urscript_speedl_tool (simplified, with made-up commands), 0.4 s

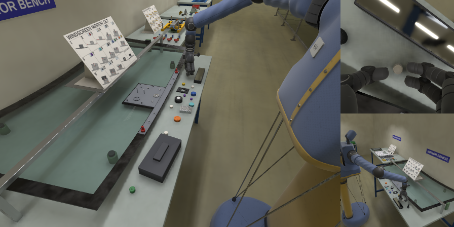R 143 676 1339, 0 100 0, 21 0 -98, 31, tips 0 -28 158, 15 26 160, -15 26 161. Base. Camera 701, 0 63 78, 100 0 0

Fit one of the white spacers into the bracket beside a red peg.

speedl(in_tool([0.000, -0.004, 0.010, 0.00, -0.02, 0.03]), a=5)
rq_move(204)
set_thumb([0.000, 0.000, 0.000])
set_index([0.000, 0.000, 0.000])
set_middle([0.000, 0.000, 0.000])
set_base([0.000, 0.000, 0.000])
